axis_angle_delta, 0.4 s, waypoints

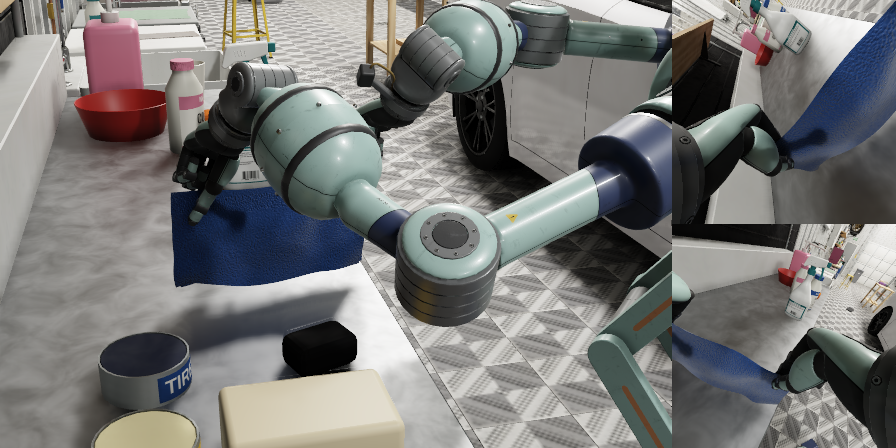R 496 243 1042, 15 21 -97, 80 -59 0, 0, tips 19 38 126, 21 52 126, 6 45 63, -10 43 56. L 628 420 1030, 26 34 -90, -80 60 -1, 0, tips 14 -34 125, 17 -49 125, 7 -46 62, -11 -44 56. Camera -75 1180 1419, 50 -78 -37, -85 -53 -1

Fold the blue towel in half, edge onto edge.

right position: 5.0 -3.6 -2.5; rotation: 0.46 0.89 0.01 3.0; thumb: -0.2 1.9 -0.6; index: -0.1 -1.5 -0.6; middle: 0.0 0.0 0.0; ring: 0.0 -0.1 0.0
left position: 5.0 -3.7 -2.8; rotation: 0.64 0.77 -0.02 3.2; thumb: 0.2 -1.6 -0.5; index: 0.3 1.5 -0.6; middle: 0.0 0.0 0.0; ring: 0.0 0.0 -0.1
